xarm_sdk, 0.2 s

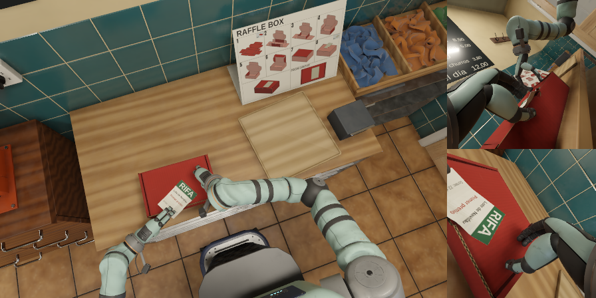R 436 33 88, 0 0 -100, 95 30 0, 39, tips 12 13 105, 18 66 105, 3 65 105. L 363 175 89, 35 -63 -69, -33 61 -72, 30, tips 12 -18 105, 18 -61 105, 4 -61 106. Base. Camera 251 31 1010, 28 -10 -95, -33 -94 1
right.set_servo_cartesian([435.8, 32.9, 87.7, 179.9, 0.0, 107.4])
right.set_gripper_position(416)
right.move_thumb(12.4, 13.2, 104.7)
right.move_index(18.0, 65.6, 105.2)
right.move_middle(3.0, 64.8, 105.0)
left.set_servo_cartesian([362.8, 175.4, 88.8, -133.8, -0.1, -151.4])
left.set_gripper_position(317)
left.move_thumb(12.3, -18.3, 104.6)
left.move_index(17.5, -61.0, 105.2)
left.move_middle(3.6, -61.0, 105.7)
base.move(0.0, 0.0, 0.0)

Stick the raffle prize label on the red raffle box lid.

right.set_servo_cartesian([435.3, 32.7, 82.4, 180.1, 0.1, 107.2])
right.set_gripper_position(419)
right.move_thumb(12.5, 13.0, 104.7)
right.move_index(18.1, 65.7, 105.4)
right.move_middle(3.1, 65.0, 105.4)
left.set_servo_cartesian([369.4, 165.9, 88.4, -134.0, -0.1, -151.2])
left.set_gripper_position(324)
left.move_thumb(12.2, -17.7, 104.6)
left.move_index(17.6, -61.3, 105.5)
left.move_middle(3.6, -61.3, 105.7)
base.move(0.0, -0.1, 0.0)
